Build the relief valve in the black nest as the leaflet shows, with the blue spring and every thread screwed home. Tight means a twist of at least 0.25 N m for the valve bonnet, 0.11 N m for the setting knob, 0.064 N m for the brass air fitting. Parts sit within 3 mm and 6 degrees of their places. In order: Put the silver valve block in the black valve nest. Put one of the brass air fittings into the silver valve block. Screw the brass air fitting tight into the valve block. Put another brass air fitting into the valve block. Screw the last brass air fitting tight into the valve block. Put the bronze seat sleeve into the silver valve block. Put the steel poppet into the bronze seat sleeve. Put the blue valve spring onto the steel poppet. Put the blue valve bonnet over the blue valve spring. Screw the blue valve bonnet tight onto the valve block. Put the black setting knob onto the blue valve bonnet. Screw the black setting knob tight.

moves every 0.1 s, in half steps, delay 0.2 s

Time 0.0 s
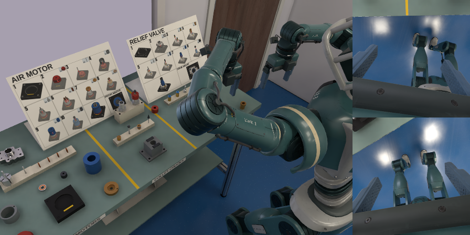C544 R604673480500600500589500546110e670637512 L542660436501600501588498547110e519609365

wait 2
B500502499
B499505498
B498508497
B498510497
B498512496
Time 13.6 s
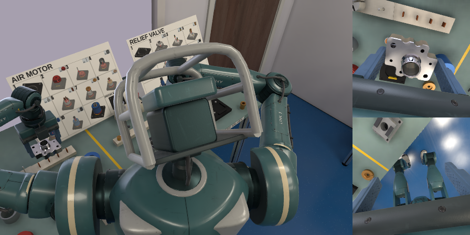C544 R507673416500600500599500510110e580636422 L404697405500600502574499567082e377629336

hold
hold
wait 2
B501498500
B502495500
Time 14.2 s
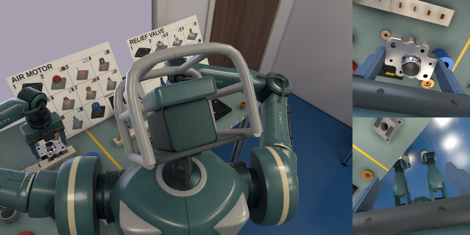C544 R507673416500600500599500510110e580636422 L406696404501600502574498567082e377629337

B503493500
B505491500
B506489500
B507487500
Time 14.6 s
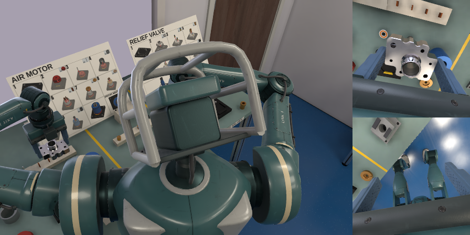C544 R509673418500600500599500510110e582636424 L409696406501600502574498567082e379629338

B508485500
B509482500
B509480500
B510478500
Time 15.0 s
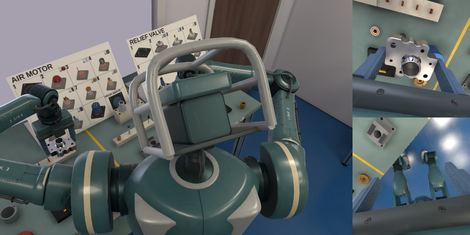C544 R515673422500600500599500510110e588636428 L415697410501600502574498567082e385629342

B512477500
B513475500
B514473500
B514471500
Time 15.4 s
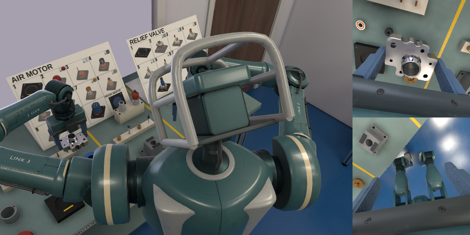C544 R523673427500600500599500510110e595636432 L423696415501600502574498567082e392629346

B515470500
B516469500
B517467501
B517466501
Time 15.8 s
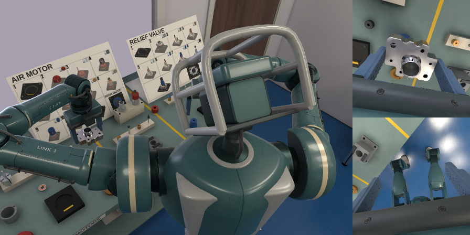C544 R537673436500600500599500510110e610636442 L436696424501600502574498567082e407629356

B518464500
B518463500
B519462500
B519462500
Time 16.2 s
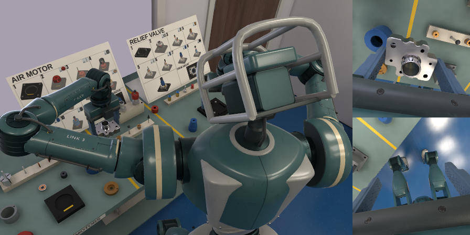C544 R551673445500600500599500511110e624636451 L450697433501600502574498568082e421629365

L500498500 B520461500
B520460500
B520460500
B520459500
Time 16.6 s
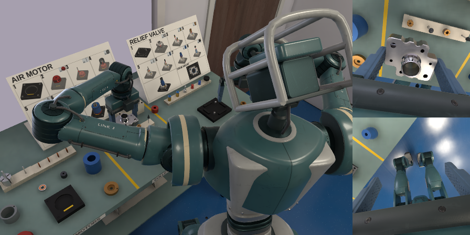C544 R567673455500600500599500511110e640636461 L466696443501600502574498568082e437629376

B521459500
B521459500
B521459500
B520459500
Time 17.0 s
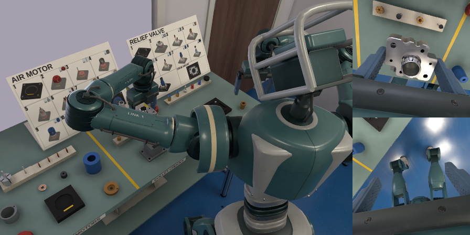C544 R583673466500600500599500511110e656636472 L483696454501600502574498568082e453629386

B520459501
B520460501
L500498500 B520461500
B520461500
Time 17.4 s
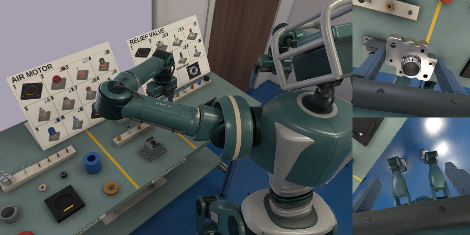C544 R600673477500600500599500511110e672636483 L499696465501600502574498568082e470629397

B519462500
B519463500
B518464500
B517465500
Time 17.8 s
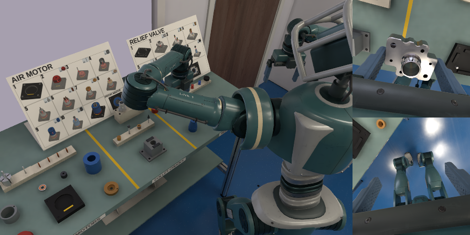C544 R613673486500600500599500511110e684636491 L513696474501600502574498568082e481629405

B517466500
B517467500
B516469500
B515470500
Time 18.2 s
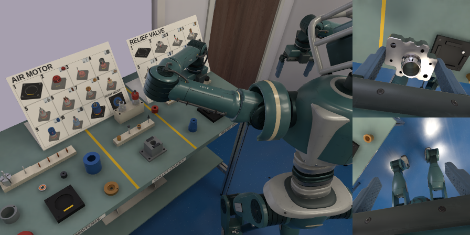C544 R629673496500600500599500511110e702636502 L528696484501600502574498568082e499629416

B514472500
B513474500
B512476500
B511477500
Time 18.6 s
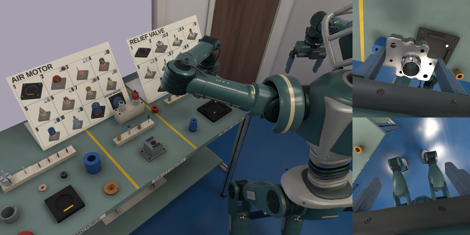C544 R640673504500600500599500511110e713636510 L540696491501600502574498568082e510629424

B510479500
B509482500
B508484501
B507486501
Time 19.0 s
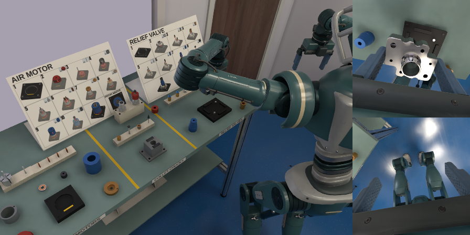C544 R649673509500600500599500511110e721636515 L548696497501600502574498568082e519629429

B507488500
B506490499
B504492500
B502494500
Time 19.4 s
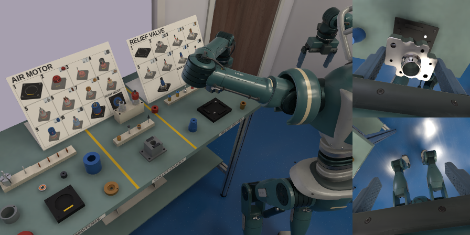C544 R653673512500600500599500511110e725636518 L553696500501600502574498568082e523629432

B501497500
hold
hold
hold
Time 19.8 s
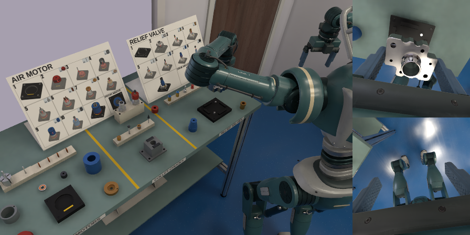C544 R655673513500600500599500511110e728636520 L554696501501600502574498568082e525629433

hold
L502510499
L500524498
L501538494
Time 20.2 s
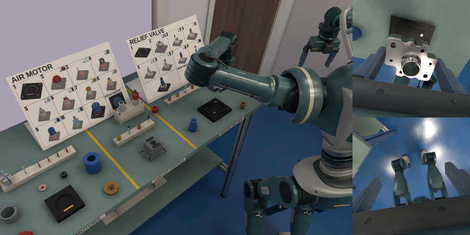C544 R655673513500600500599500511110e728636520 L554697501501600502574498568082e525629433

L503544495
L504548493
L501548494
L501548496
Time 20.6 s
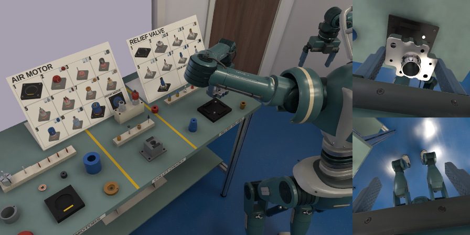C544 R655673513500600500599500511110e728636520 L555707500501600501574498568082e525631435

L503548497
L502546499
L500544500
L500536500
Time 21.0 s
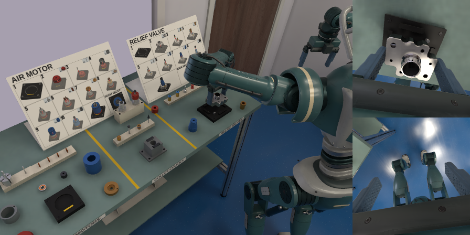C544 R655673513500600500599500511110e728636520 L555717499501600501574498568082e525631438

L500524500
L502510500
hold
L500498500
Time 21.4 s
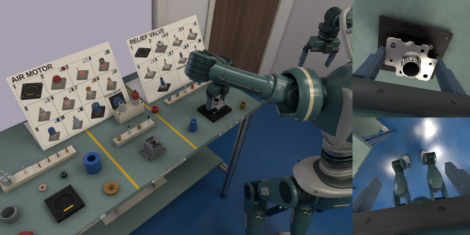C544 R655673513500600500599500511110e728636520 L555723499501600502574498568082e525631441

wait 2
L498500500
L498502500
L498504500
L500506500
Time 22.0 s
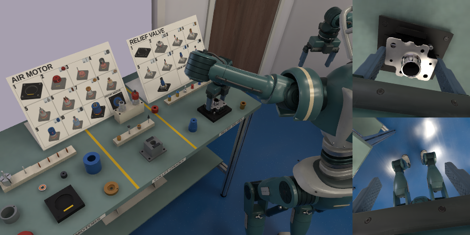C544 R655673513500600500599500511110e728636520 L555724499501600502574498568082e525631441

L500506500
L500506500
hold
L500502500
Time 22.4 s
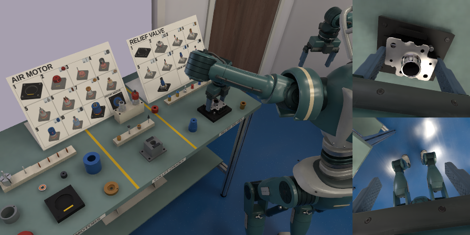C544 R655673513500600500599500511110e728636520 L555725499501600502574498568082e525632442

hold
hold
hold
L500500500500500500514
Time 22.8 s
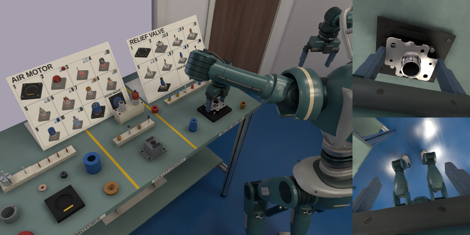C544 R655673513500600500599500511110e728636520 L555726499501600502574498568082e525631442

L500500500500500500511
hold
hold
hold
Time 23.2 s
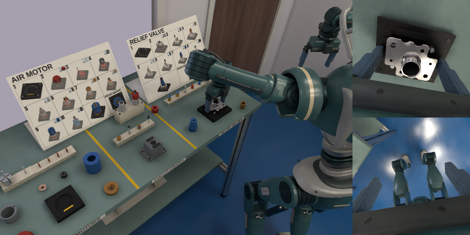C544 R655673513500600500599500511110e728636520 L555726499501600502574498568093e525631442

hold
L500486500
L498470500
L500456498
L500450498500500500503
L496458501500490500500
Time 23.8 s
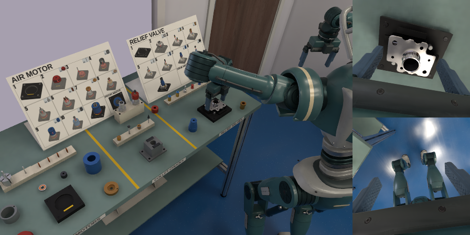C544 R655673513500600500599500511110e728636520 L555720499501600502574498568093e525632439

L491470502498478500493
L489480503498470500500e498506489
L487486503500464500496
L485488503500462500500
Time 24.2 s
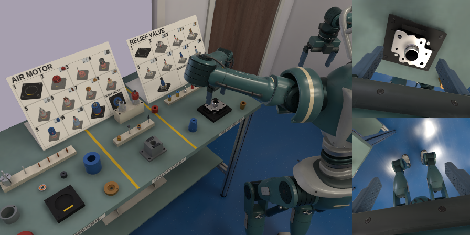C544 R655673513500600500599500511110e728637520 L554713500501600502564498577089e525632435

L485488503500462500500
L485488503500464500500
L485490503500462500495
L483494504500462500500
